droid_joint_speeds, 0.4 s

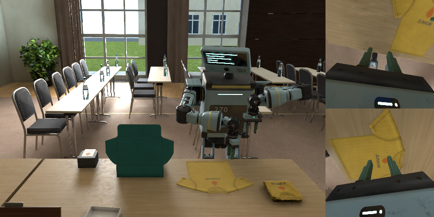R joints 93 20 -89 93 80 -88 -25, 455 -51 177, 0 -1 -100, 99 15 -1, 42. L joints 120 33 -102 131 100 -79 96, 305 109 275, -1 1 -100, 1 -100 -1, 42. Torso joints 496. Base. Camera 2015 -467 941, -96 0 -29, 0 100 1

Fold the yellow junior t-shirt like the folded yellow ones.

[-0.04, -0.06, -0.05, -0.25, -0.02, 0.10, -0.86, 0.62, -0.22, -0.27, -0.18, 0.13, -0.38, 0.17, 0.44, 0.62, 0.001, 0.000, 0.000, 0.000]
